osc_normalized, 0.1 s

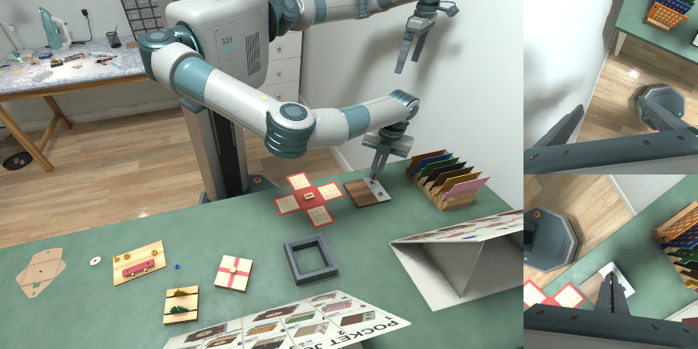R 607 129 56, 0 0 -100, 97 25 0, 3. L 453 552 244, 0 0 -100, 0 -100 0, 128. Base. Camera 804 -549 707, -52 46 -72, 70 71 -4

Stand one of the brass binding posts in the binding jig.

[0.002, 0.004, -0.003, 0.000, 0.000, 0.000, 1.00, 0.000, 0.000, 0.000, 0.000, 0.000, 0.000, -1.00, 0.000, 0.000, 0.000]
